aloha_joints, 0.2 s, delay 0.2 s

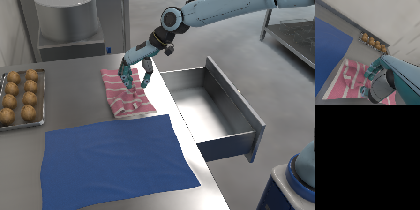R joints -52 6 16 94 27 31 -42, 612 573 910, 0 1 -100, 26 97 1, 30, tips 18 34 147, 25 81 149, 4 82 148, -15 80 144, -33 83 130. Camera -235 748 1509, 75 -22 -63, -27 -96 3
[-0.910, 0.112, 0.284, 1.633, 0.477, 0.548, -0.733, 0.26, 0.018, 0.034, 0.147, 0.025, 0.081, 0.149, 0.004, 0.082, 0.148, -0.015, 0.080, 0.144, -0.033, 0.083, 0.130]

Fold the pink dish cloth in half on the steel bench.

[-1.067, 0.066, 0.265, 1.731, -0.221, 0.430, 0.320, 0.04, 0.019, 0.044, 0.144, 0.025, 0.074, 0.147, 0.005, 0.077, 0.148, -0.015, 0.080, 0.145, -0.033, 0.083, 0.130]
